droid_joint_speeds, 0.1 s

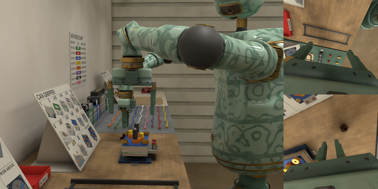R joints 106 38 -118 94 -106 78 -144, 504 -214 85, 1 1 -100, -8 -100 -1, 25. L joints 105 56 -88 116 138 -119 12, 423 254 233, 1 1 -100, -100 -3 -1, 108. Torso joints 353. Base. Camera 324 1140 384, 8 -99 -12, -100 -8 0

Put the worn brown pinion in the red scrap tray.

[-0.07, 0.28, -0.11, -0.22, -0.03, -0.11, -0.31, 0.77, 0.00, 0.00, 0.00, 0.01, 0.00, 0.00, 0.01, 0.02, 0.000, 0.000, 0.000, 0.00]
